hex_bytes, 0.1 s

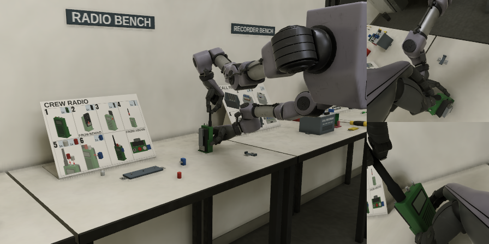R 106 385 1523, -70 50 -50, -59 -1 81, 54, tips 15 13 124, 24 82 125, 5 81 125, -12 43 55, -28 40 51. L 118 235 1504, -32 95 -8, -92 -32 -23, 1, tips 16 -39 124, 21 -55 125, 5 -55 125, -12 -43 56, -28 -40 50. Base. Camera 1229, 0 19 98, 100 1 0

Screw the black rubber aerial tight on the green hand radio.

8008008008008008009838008008008008008008008008008008008008008008008088008028008167C7FFF80C8748278007C081A8007CD81B7FF8107FF7FE80F810800800800
